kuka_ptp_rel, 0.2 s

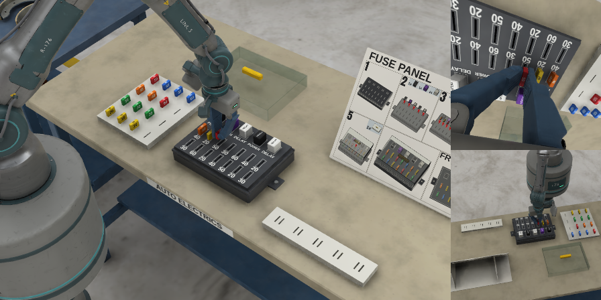R joints 34 41 112 5 28 -27, 451 -271 87, 0 4 -100, 18 98 4, 8. Torso joints 305. Base. Camera -552 -984 1221, 59 41 -70, 50 -86 -8

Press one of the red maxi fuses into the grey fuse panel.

PTP_REL {A1 0.01, A2 0.66, A3 0.11, A4 0.12, A5 -0.78, A6 -0.15}
GRIP(0.0)
